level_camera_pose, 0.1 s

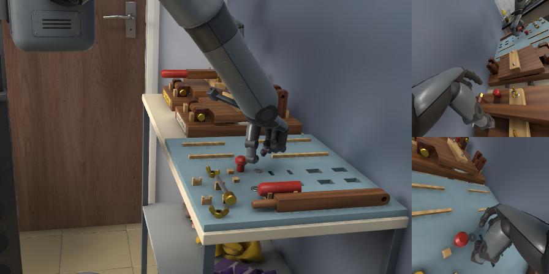R 147 401 971, -1 100 -1, 63 1 77, 18, tips 18 22 108, 26 70 108, 6 44 75, -13 40 67. L 97 268 1583, 15 98 -14, -72 21 66, 56, tips 17 3 124, 28 -95 125, 6 -44 75, -13 -41 66. Base. Camera 1246, 2 34 94, 100 -6 0
R537600493499600499563501577018t500500500i500500500m500500500r500500500 L524567646515598486428521566056t500500500i500500500m500500500r500500500 B500500500

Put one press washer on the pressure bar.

R537601493499600499563501577018i500499500m500499500r500499500 Lt501499500i500499500
